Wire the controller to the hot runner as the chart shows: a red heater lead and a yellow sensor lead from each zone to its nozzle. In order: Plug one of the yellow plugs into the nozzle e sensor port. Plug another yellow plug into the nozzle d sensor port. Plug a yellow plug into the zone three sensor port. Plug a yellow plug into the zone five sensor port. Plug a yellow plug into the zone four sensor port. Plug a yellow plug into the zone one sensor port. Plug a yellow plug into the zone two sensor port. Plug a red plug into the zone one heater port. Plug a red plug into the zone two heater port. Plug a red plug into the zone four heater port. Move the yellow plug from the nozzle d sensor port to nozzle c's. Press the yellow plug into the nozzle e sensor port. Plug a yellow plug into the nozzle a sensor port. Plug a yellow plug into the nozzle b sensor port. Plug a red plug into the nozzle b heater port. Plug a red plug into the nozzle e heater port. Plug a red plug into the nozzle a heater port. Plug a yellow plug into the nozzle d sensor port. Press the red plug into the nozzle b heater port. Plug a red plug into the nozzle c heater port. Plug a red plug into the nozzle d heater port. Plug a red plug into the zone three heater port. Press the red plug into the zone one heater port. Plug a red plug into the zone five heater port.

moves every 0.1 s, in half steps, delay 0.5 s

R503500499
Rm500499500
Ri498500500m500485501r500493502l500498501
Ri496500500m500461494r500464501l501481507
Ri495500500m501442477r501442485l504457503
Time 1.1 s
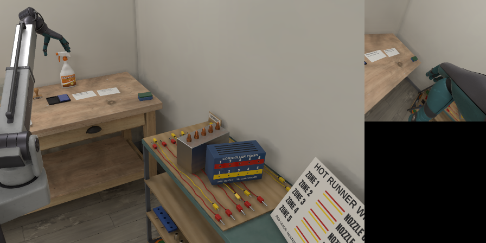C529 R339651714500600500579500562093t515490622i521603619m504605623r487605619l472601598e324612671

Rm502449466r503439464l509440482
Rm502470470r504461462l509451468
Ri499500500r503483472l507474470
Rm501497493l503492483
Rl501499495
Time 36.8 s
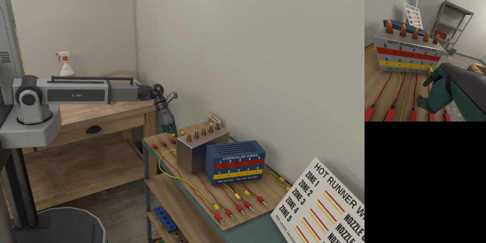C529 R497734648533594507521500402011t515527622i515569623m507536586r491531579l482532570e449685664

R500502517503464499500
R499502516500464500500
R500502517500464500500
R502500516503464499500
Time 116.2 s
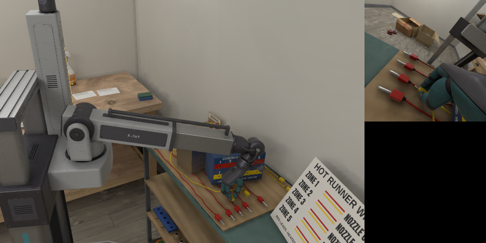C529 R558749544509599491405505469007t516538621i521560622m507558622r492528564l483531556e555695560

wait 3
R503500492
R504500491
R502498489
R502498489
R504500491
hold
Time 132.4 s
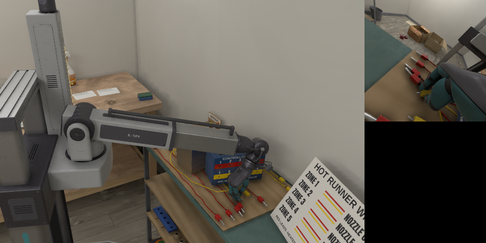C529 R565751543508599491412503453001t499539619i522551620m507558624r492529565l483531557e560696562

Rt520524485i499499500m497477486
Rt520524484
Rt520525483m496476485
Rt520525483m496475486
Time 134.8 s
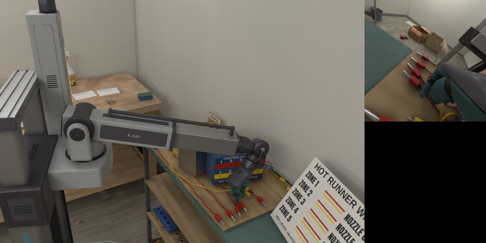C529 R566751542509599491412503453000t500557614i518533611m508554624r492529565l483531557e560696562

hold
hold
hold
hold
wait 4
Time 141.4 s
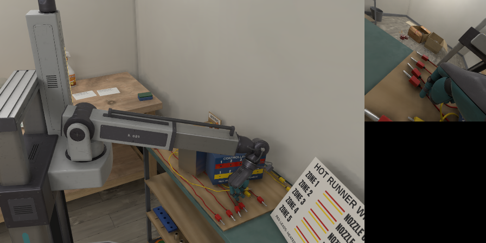C529 R566751542509599491412503453000t500557614i518533611m507554624r492529565l483531557e560696562

R501456498491476492500t512478506i506534512m499514499r500502510l500500506
R499466497491470492500t511462508i507544510m501528500r500501509l499501513
R501474498493468493500t510460508i502534505m500520500r499502509
R502480501494466491500t507472503i499519501m499516500r499502506l499501508
R502484501492464490500i498507500r500501503
R502486501491466492500
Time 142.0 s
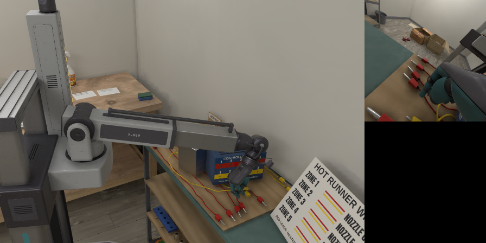C529 R566746542511599488414504449000t500557614i519536613m508554624r492528565l483531557e558692564

R503490502493466493500
R503492502494466491500
R503492502494466491500
R503492502494466491500
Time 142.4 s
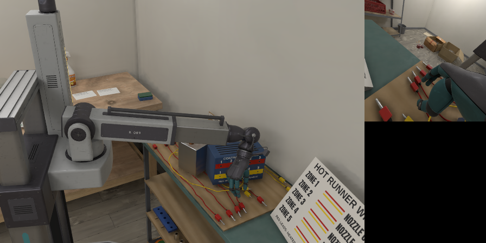C529 R566739542520597487430505429046t512518622i525580623m507578623r491531577l482532569e549687568

R503492502492466490500
R503492502492466490500
R503492502494466491500
R506490502496466492500
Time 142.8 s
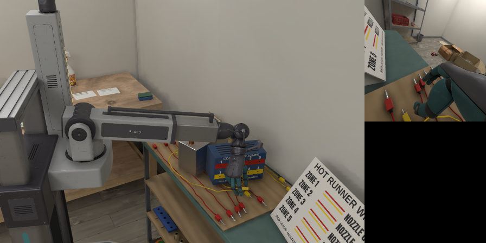C529 R567737543530595489451505413055t515513622i523582623m506582623r492531578l482532570e539686571

R507490500497468491500
R507490500501466488500
R509490501502466489500
R509490501502466489500
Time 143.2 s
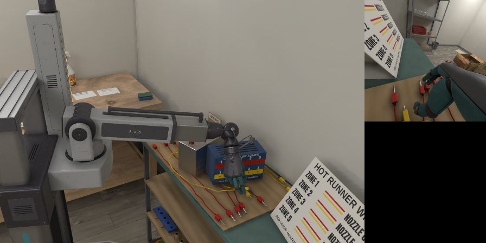C529 R568735543538592492476502403055t515513622i523582623m506582623r492531578l482532570e528686571

R512492501502466489500
R513492502502466489500
R513492502504466491500
R513492502504466491500
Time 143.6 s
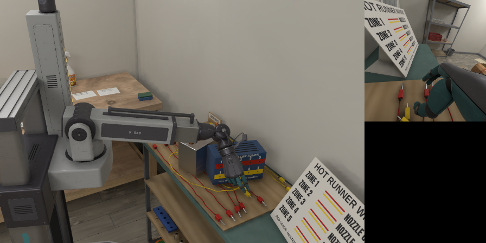C529 R570732544545589501502501400055t515513622i523582623m506582623r492531578l482532570e519686568

R512494501503474492500
R507496500502482494500
hold
R503500499501498498500
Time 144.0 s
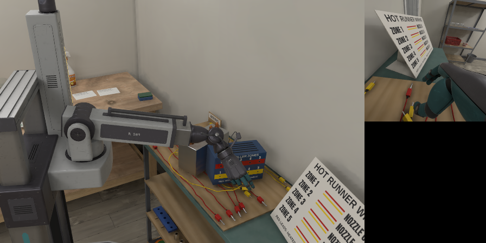C529 R572730545550586515528501404055t515513622i523582623m506582623r492531578l482532570e512685562

hold
hold
hold
B496496500
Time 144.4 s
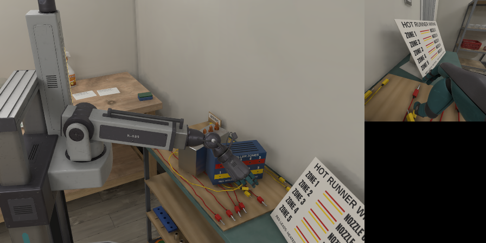C529 R574729546550583526546500411055t515513622i523582623m506582623r492531578l482532570e509685556

B488489500
B480482500
B472476500
B467471501
B462466501
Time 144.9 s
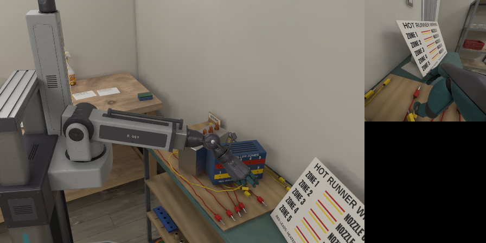C529 R574729546550582527547500412055t515513622i523582623m506582623r492531578l482532570e509686556

B458463500
B456462500
B456461501
B458463501
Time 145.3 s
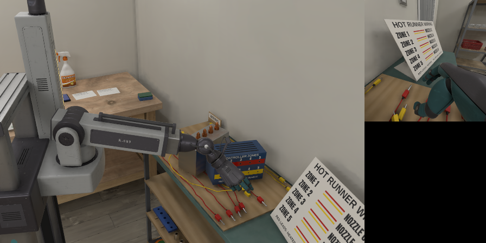C529 R568729538550582527547500412055t515513622i523582623m506582623r492531578l482532570e502686547

B461466501
B466470500
B472476500
B479481501
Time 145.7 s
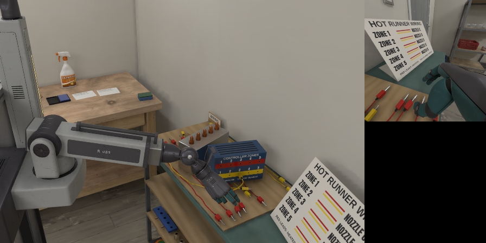C529 R549728518550582527547500412055t515513622i523582623m506582623r492531578l482532570e486686529

B488489500
hold
hold
hold
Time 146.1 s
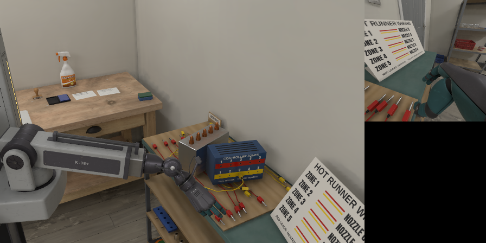C529 R537728503550582527548500412055t515513622i523582623m506582623r492531578l482532570e471686513

hold
hold
hold
hold
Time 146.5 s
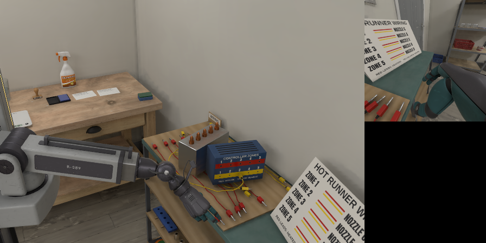C529 R532728497550582528548500412055t515513622i523582623m506582623r492531578l482532570e466686506

R499500519500498500500
R498500542501496498500
R495502564502496497500
R493502578502494497500
R490502585502492497500
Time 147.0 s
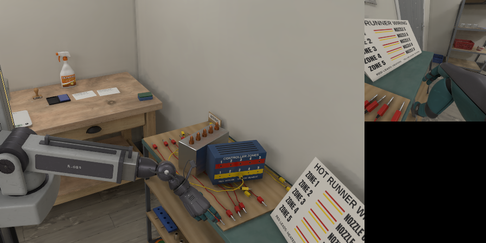C529 R532728497550582527548500412055t515513622i523582623m506582623r492531578l482532570e466686507

R488500586502492497500
R484500584502494497500
R484500584504494498500
R484502581504492498500
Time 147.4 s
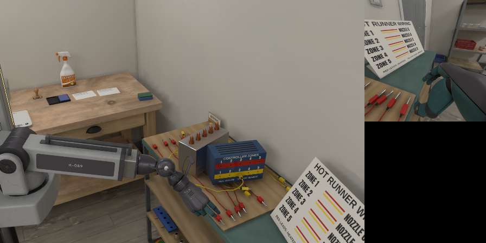C529 R531728506551581529549500413055t515513622i523582623m506582623r492531578l482532570e465686513

R481504581502492497500
R478504582502492497500
R476504582504492498500
R472504577504492498500
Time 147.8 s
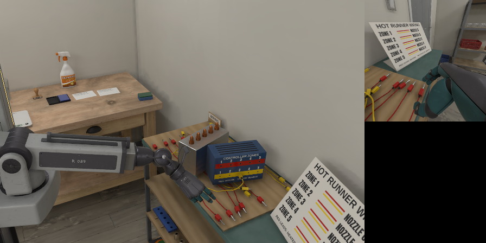C529 R528729525552579532553499415055t515513622i523582623m506582623r492531578l482532570e461687526

R470506574504492498500
R467510574505492496500
R464512575505494496500
R463514572505494496500
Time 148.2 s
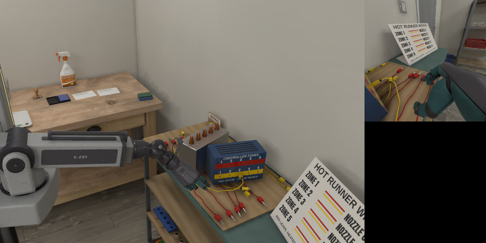C529 R524729544552578536558499418055t515513622i523582623m506582623r492531578l482532570e456688538

R463518572504494498500
R461522572504494498500
R460522570505496496500
R469518554504496498500
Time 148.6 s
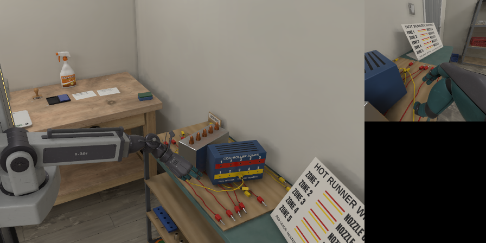C529 R517730561552575541562500422055t515513622i523582623m506582623r492531578l482532570e450690550

R479514534503496499500
R490508515
hold
hold
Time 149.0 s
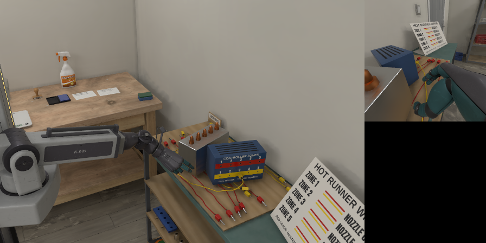C529 R508734578553572544565500424055t515513622i523582623m506582623r492531578l482532570e442694561

hold
hold
hold
hold
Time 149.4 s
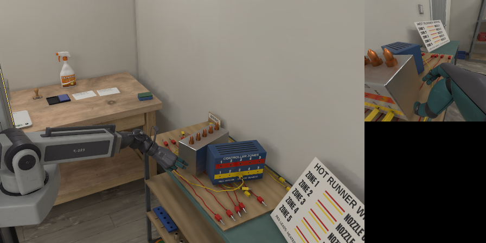C529 R503737587553571547566500425055t515513622i523582623m506582623r492531578l482532570e438697567

R502500497
hold
hold
hold
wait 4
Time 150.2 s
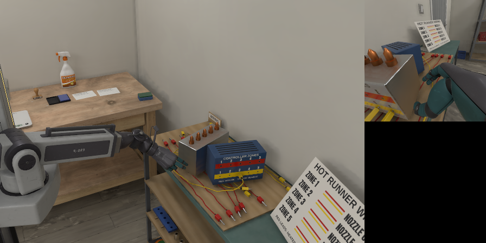C529 R503737587553571547566500425055t515513622i523582623m506582623r492531578l482532570e438697567

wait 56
R504500501
R508500503
R508500506
R510500507
R510500507
R511500505
R511498505
R510498507
R510500507
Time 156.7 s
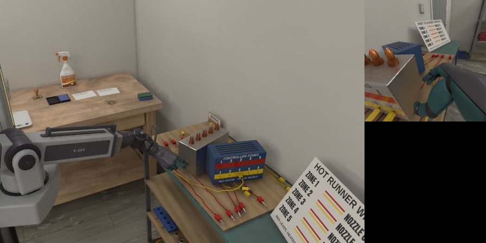C529 R503737588553571547566500425055t515513622i523582623m506582623r492531578l482532570e439697568

R510500507
R510500507
R507500507500502500500
R506502509500504500500
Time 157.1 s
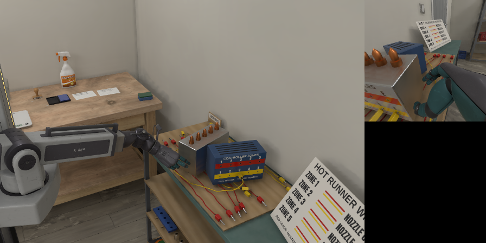C529 R505737589553571547566500425055t515513622i523582623m506582623r492531578l482532570e441697569

R507502512500506500500
R508504513500506500500t504498500
R510504514499506497500i502499500
R510506517499506497500t507496501
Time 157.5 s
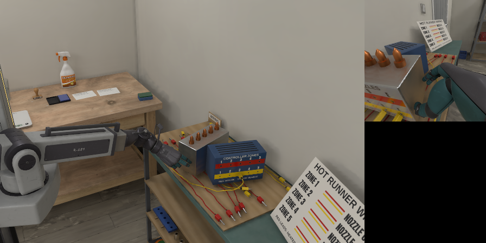C529 R507737591553571547566500425055t514513622i523582623m506582623r492531578l482532570e442697571

R510506517498506499500t508495502i502501500
R514506519500506500500t507502501i501497500m500496499r500500498l501500499
R514508522501506498500t507510500i501493500m500493498r500499496l501499497
R514508522499506497500t508514499i501489500m500491498l502499496
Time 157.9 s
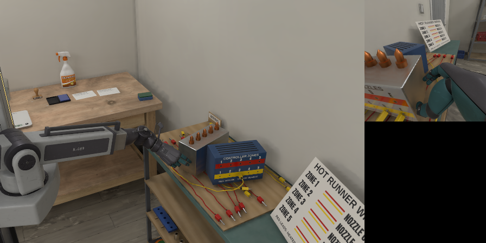C529 R507736592554571545564501423053t510515621i522584623m506582623r492531578l482532570e442697573

R517508521498506496500t509509501i502488501m500495499r500499496l502499496
R517510521499506497500t510503502i502489501m500501500r500499496l502500496
R519510522499504497500t511499503i503490501m500504501r500499496l501499496
R520510523499504497500t512495504i503491501m500505501r500499496l501499496
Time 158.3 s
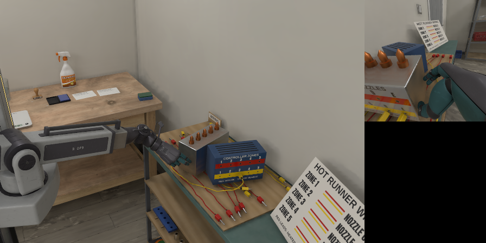C529 R507736593555571543561501421051t507518620i522586623m506582623r492531578l482532570e443697576

R521510526499504497500t512493504m500504501r500499496l500500497
R503502499500498500500t513492505i503492501r500500497l500501500
Rt514491505m500502500l500501502
Ri502493500r499501500l500501503
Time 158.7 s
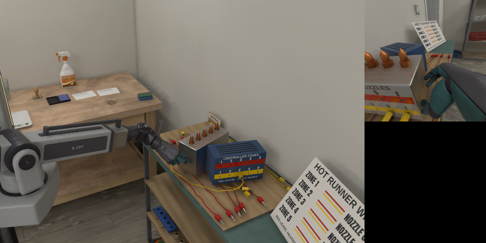C529 R507736595557571541558501418043t503524618i521590622m506574622r492530574l483531565e443697579

R506502509r499501501
Rl500500503
hold
R508502510t510492502m500501500r500500501
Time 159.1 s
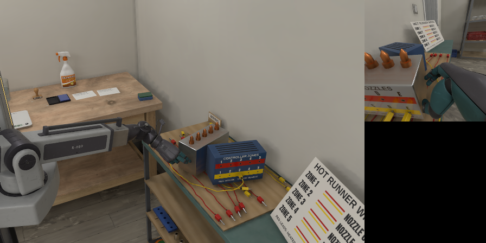C529 R506736594557572540557502418045t504524619i522588623m506579623r492529569l483531561e443696579

R509502511l500500503
R512502511r500500501l500501503
Rr500500501
R513502513t511492503r500500501l500501503
R514500515t511492503i502497500r500500501
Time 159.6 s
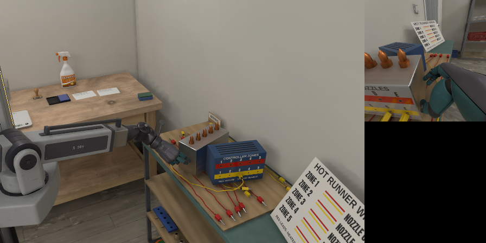C529 R506736594557572540557501418045t505523619i523586623m506580623r491530572l483531564e443696579

R516502516m500501500
R516502516r500500501
R518502517t513491503i503497501
R519502518l501500501
R519504518
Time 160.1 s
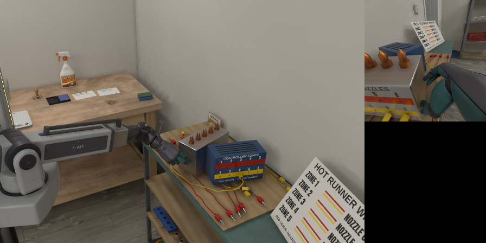C529 R507736594557572540557501418046t504522619i522585622m506581623r491530574l482532566e443696579

R520504521
R521504522t514492503
R523504523t515494503i505496500m500499500r500500499
R524504521t515495503m500498500r500500497l501500499
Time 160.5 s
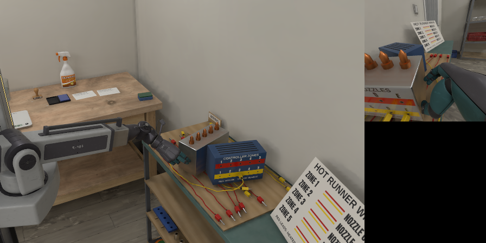C529 R507735594557572539556501417046t501522619i520585622m506582623r491530576l482532568e444696579

R526506522i506495500r500499496l501500497
R525506524t516494504i506496501m501499500
Rm501500500r500500497
Rt517493504r500500499
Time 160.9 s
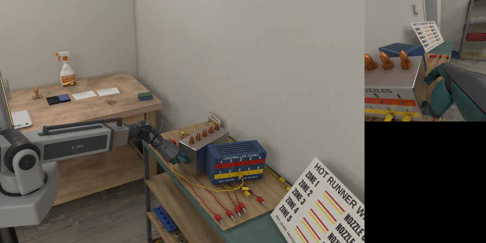C529 R507735594557572539556500417046t500522618i518585623m506582623r492530576l482532568e444696580

Rt517492504i506497500l500500502
Rr500500501
Rt517491504m501501500
Rr500501501l500501502
